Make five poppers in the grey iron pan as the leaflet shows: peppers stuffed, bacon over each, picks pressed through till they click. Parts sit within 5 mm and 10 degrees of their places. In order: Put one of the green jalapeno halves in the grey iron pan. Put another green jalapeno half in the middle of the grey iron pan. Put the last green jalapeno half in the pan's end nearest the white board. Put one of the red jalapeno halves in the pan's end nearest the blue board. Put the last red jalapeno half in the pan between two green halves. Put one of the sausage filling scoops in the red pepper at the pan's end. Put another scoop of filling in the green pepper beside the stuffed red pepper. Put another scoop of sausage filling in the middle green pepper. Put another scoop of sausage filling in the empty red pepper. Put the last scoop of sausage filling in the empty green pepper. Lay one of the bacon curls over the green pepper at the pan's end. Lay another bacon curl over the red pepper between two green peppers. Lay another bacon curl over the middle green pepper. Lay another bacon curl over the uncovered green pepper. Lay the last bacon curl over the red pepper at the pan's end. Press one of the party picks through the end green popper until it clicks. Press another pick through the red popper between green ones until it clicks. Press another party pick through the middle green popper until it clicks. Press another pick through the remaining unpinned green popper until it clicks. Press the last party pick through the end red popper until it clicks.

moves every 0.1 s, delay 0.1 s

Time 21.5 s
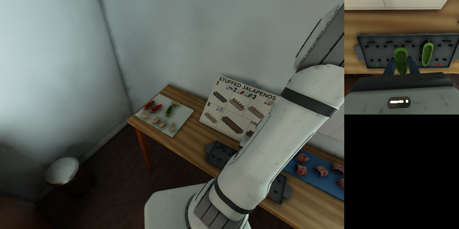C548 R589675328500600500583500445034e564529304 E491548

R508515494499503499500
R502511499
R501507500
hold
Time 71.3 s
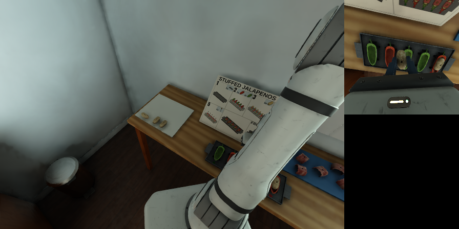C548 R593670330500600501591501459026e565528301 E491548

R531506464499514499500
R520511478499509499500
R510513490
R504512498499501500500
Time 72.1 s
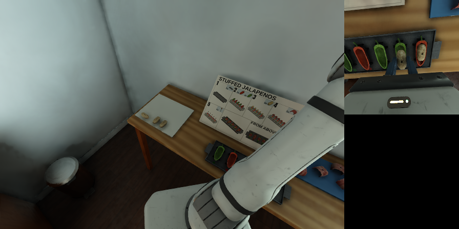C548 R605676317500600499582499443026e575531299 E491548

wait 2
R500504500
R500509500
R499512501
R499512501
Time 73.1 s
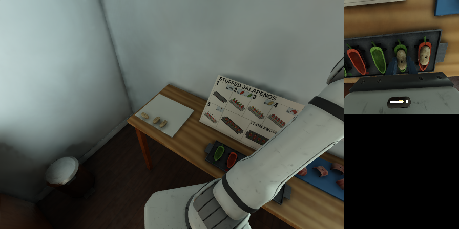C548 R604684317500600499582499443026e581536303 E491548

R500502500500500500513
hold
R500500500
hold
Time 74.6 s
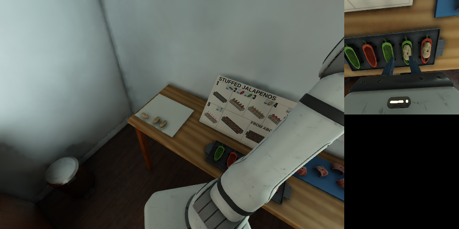C548 R595672323501600499582499442039e564527301 E491548

R443500537500502500500
R443501537501502501500
R445502538501502501500
R445502539
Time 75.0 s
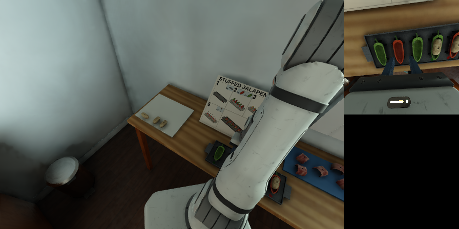C548 R569672340501600499580499440039e551527309 E491548

R444502539500501501500
R442501537501502501500
R441501535
R441500536501502501500
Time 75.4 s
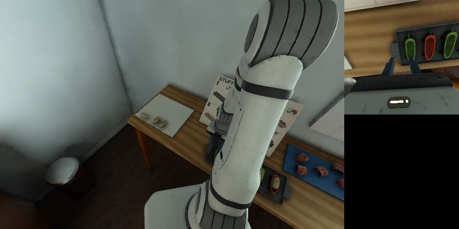C548 R545672355502600500579499439039e538529317 E491548

R441500537500502501500
R442501537
R442501537500502501500
R442502537
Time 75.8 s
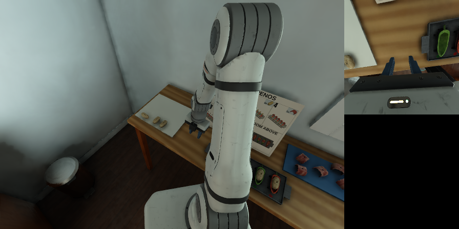C548 R524672368502600499578498437039e526532324 E491548

R442502538501502501500
R442501538
R443500537500501501500
R450502532500501501500
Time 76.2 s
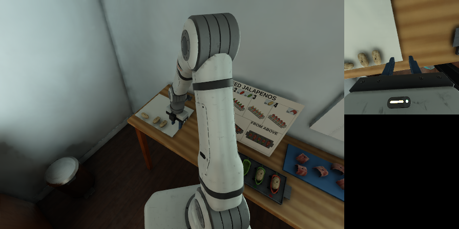C548 R497672386501600499576498435039e513539332 E491548

R461505526
R477509516501501501500
R490511508
R497510503
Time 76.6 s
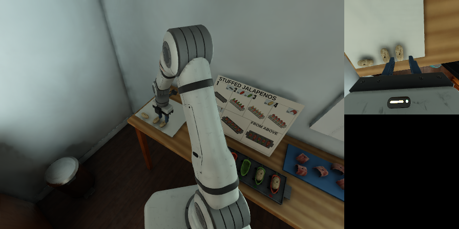C548 R486674393501600499575499434039e507545337 E491548

R499506502
R500503501
hold
hold
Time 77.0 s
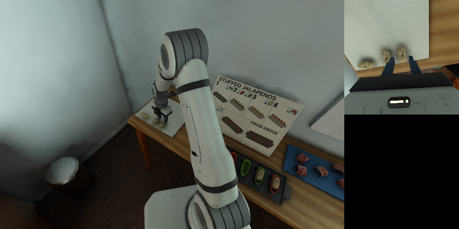C548 R486677393501600500575500434039e507546338 E491548

hold
R501503500
R502508500
R502513500500499500500
R501515501
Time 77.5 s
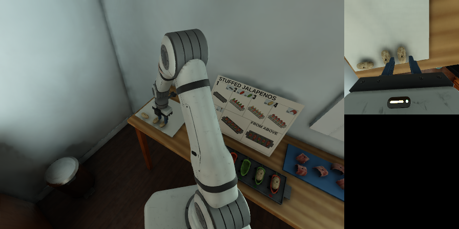C548 R487680394500600500576500434039e506548339 E491548

R501513500
R501509500
R500505500
R499504500
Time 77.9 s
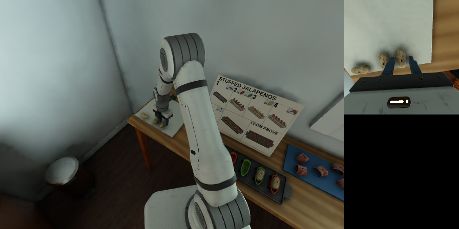C548 R487684394500600500576500435039e506550342 E491548

hold
hold
R501499500500500500483
hold
R500500500
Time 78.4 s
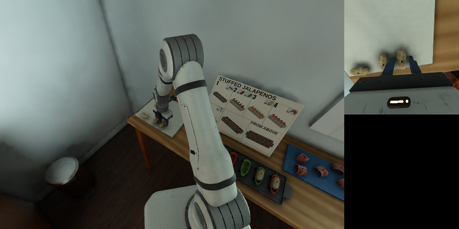C548 R487685394500600500576500435039e506551342 E491548

hold
hold
hold
hold
hold
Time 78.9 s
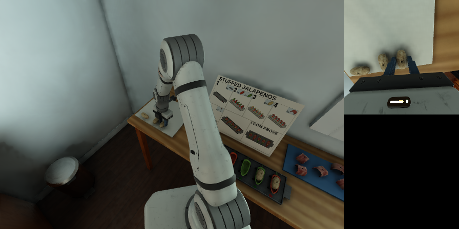C548 R487685394500600500576500435026e506551342 E491548

hold
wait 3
R500493500
R500484499
R503470497
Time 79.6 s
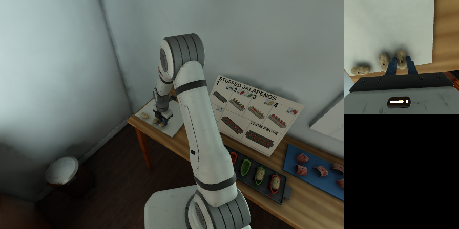C548 R487681393500600500576500435026e506549340 E491548

R510462493
R528470482499499500500
R546485471499498500500
R556495465
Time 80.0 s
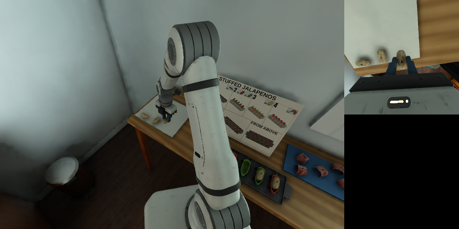C548 R497670387500600500577500436026e514539331 E491548

R558499464500499500500
R557500463500498499500
R556500464500498499500
R556499464500498499500
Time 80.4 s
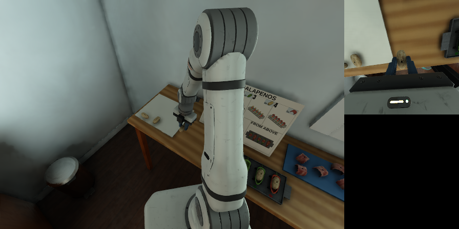C548 R521670372500600500578500438026e526532323 E491548

R557499464500498499500
R557500464499498499500
R557501464499498499500
R557503463
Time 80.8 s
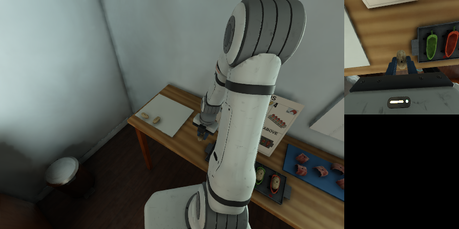C548 R544670357500600500580500440026e538528316 E491548

R557504462500498499500
R556503461
R556501462500498499500
R556500462
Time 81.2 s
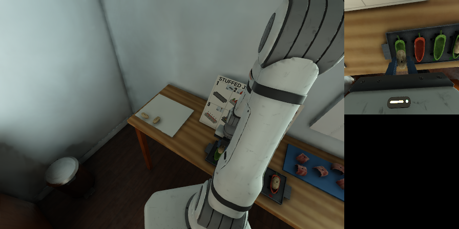C548 R568671341500600500581500442026e551527309 E491548

R555500464499498499500
R547503470
R537506477499499499500
R524510487
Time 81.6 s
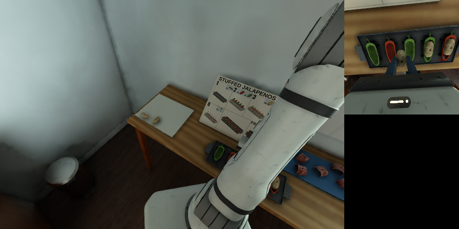C548 R587672328500600500582500443026e562528303 E491548

R513512495
R505511500
R501506501
R500502501
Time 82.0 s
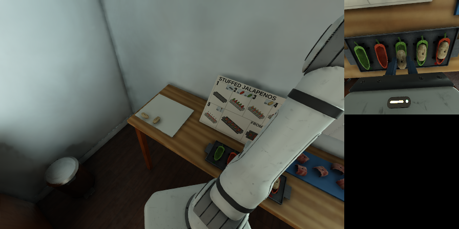C548 R590676327501600499583499444026e567530305 E491548

R500501500
hold
hold
hold
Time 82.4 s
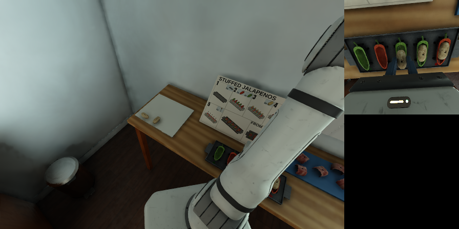C548 R590677327501600500583499444026e567530305 E491548

R500504500
R501509501
R501512501
R501512500
R500511500
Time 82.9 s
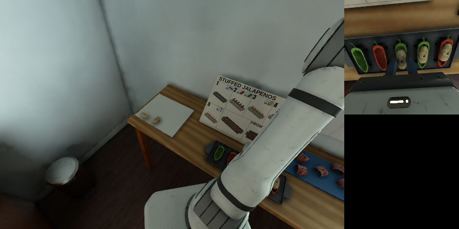C548 R590681327501600499583499444026e571533309 E491548

R501510501
R501508501
R500505501500500500514
R500502500500500500513
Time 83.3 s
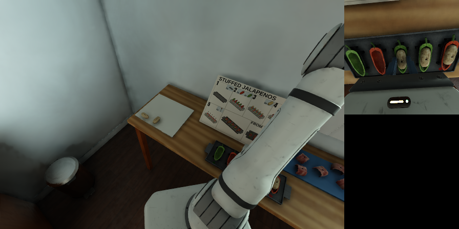C548 R591684327501600499583499444026e573536311 E491548

hold
hold
hold
hold
R500493500
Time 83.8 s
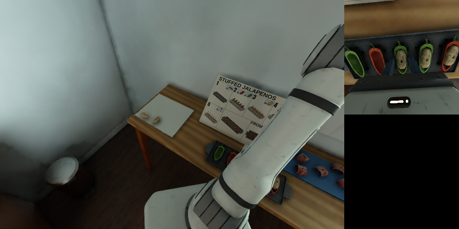C548 R591685327501600499583499444039e573536311 E491548

R499484501500499500500
R493472504500497500500
R484466509500495500500
R468474520500490500500
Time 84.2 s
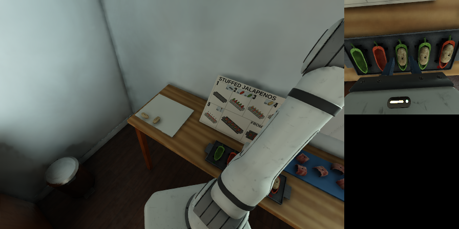C548 R588675329501600500585499447039e564529305 E491548

R453488530500484500500
R444497537500481501500
R441499538500481501500
R440500537501482501500
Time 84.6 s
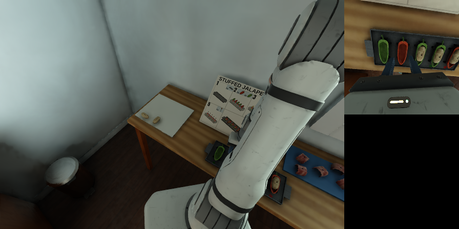C548 R566671343501600499595499469039e550527310 E491548

R440502536501481501500
R440503537500481501500
R439503537500481501500
R440502537500481501500
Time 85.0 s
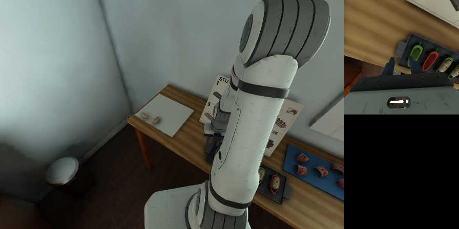C548 R544672356501600499600499492039e536529318 E491548

R441501537501481501500
R441499537501481501500
R440499537500481501500
R439500537500481501500
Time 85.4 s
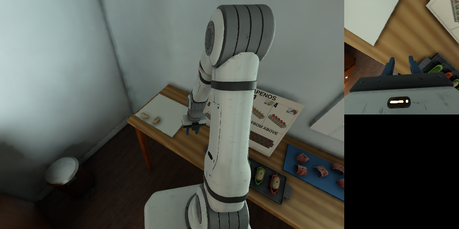C548 R520672371501600500598499519039e523533325 E491548

R439501536500481501500
R440501536500482501500
R441500536501482501500
R441500536501481501500
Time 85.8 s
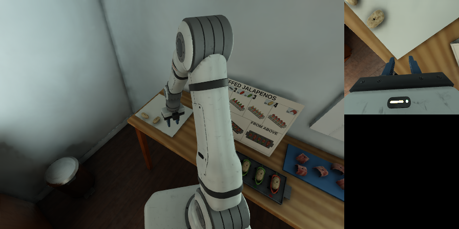C548 R492672388501600500588499547039e511541332 E491548

R441500535500481501500
R443501535500481500500
R445501535500482500500
R452501532501484501500
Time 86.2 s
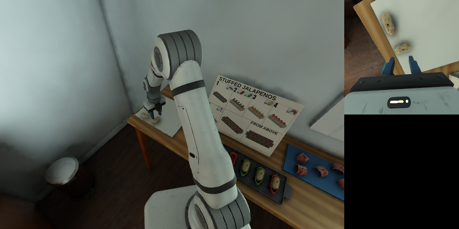C548 R471672400501600500574499567039e498551339 E491548

R460502526501487501500
R475507517500492501500
R487512509500496501500
R496511503
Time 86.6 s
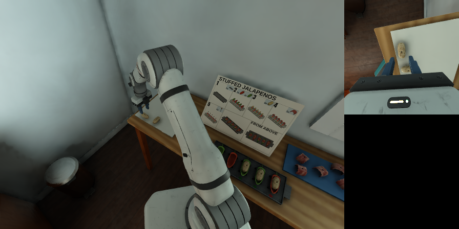C548 R456674410501600500562500578039e492560344 E491548

R499507501
hold
hold
hold
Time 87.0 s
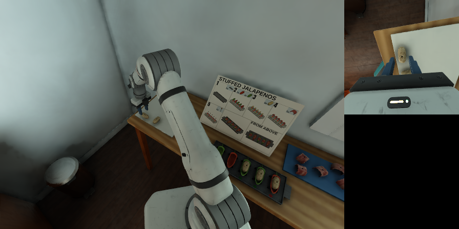C548 R456676410500600500562500579039e492562345 E491548

hold
R500504500
R500510500500501500500
R501515500500502500500
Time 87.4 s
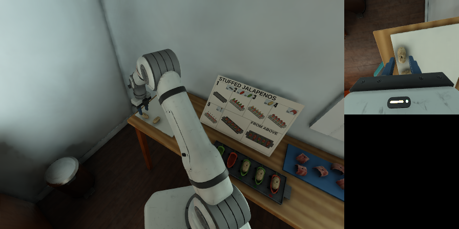C548 R456679410500600500563500578039e491563346 E491548

R502516500
R502514500
R501510500
R500506500
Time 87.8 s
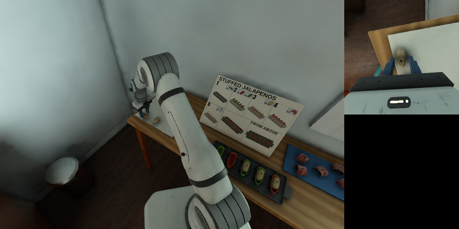C548 R456684410500600500563500577039e491566347 E491548

R500504499
hold
hold
R500499500500500500483
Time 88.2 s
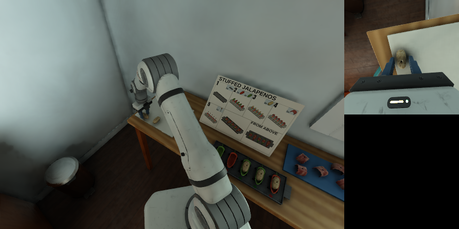C548 R456685410500600500563500577039e490566348 E491548

hold
hold
hold
hold
hold
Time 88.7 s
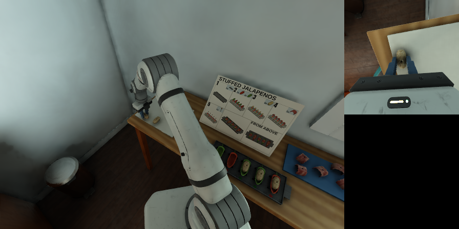C548 R456685410500600500563500577026e491566348 E491548

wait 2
R500493500
R501484500500501500500
R506470498500502500500
R515462493500504500500
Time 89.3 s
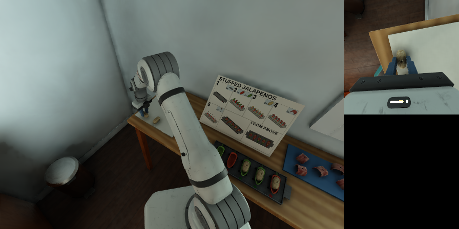C548 R458676410500600501565500576026e492562345 E491548

R533470482500510500500
R549485471500517499500
R556495465500520499500
R557497464499521500500
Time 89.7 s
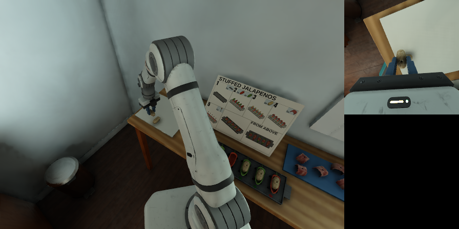C548 R477670398500600501581499559026e502548337 E491548

R557498464499521500500
R557499465499521500500
R557500464500520499500
R556500464500520499500
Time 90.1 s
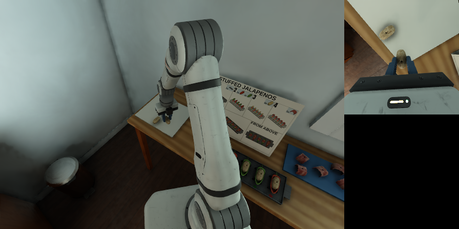C548 R498670385500600501594500535026e515538330 E491548

R556500464500520499500
R556501464499521500500
R557501464499521500500
R559501464500521499500
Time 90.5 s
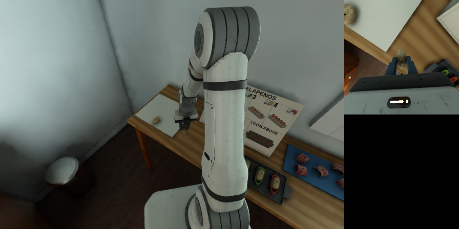C548 R525670368500600500600500502026e527531323 E491548

R559501464500520499500
R558501463499520499500
R559500463499520499500
R560500464500521499500
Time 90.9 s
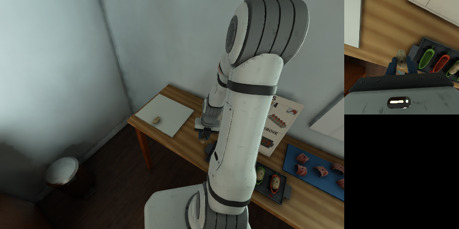C548 R546671355500600500597500477026e539528315 E491548

R560500464500521499500
R557500466499520499500
R549502471499517499500
R540505477499513499500
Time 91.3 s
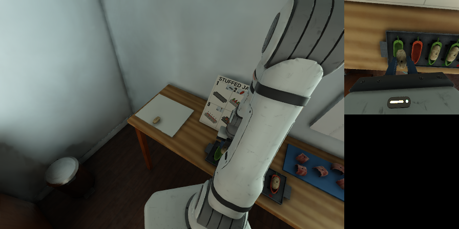C548 R571671340500600500586500448026e551527308 E491548

R525510485500508499500
R513512493500504500500
R504510498
R502507501
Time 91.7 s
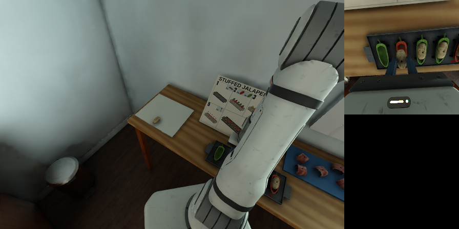C548 R576675337500600500583500444026e558529310 E491548

hold
hold
R500500500
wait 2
R500505500
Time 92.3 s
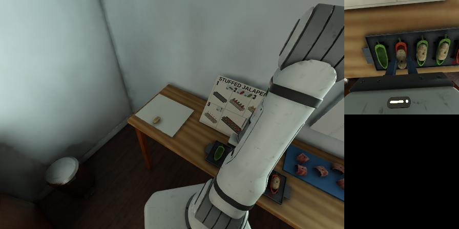C548 R576676337500600500583500444026e558530311 E491548

R500510500
R501512500
R501512500
R500511500
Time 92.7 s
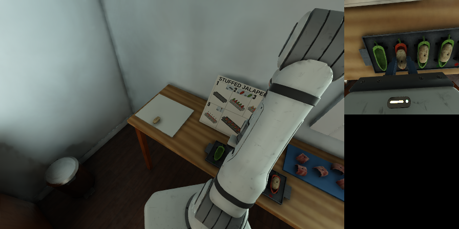C548 R576681337500600500583500444026e561532315 E491548

R500511500
R500509500
R500506500500500500514
R499502500500500500513
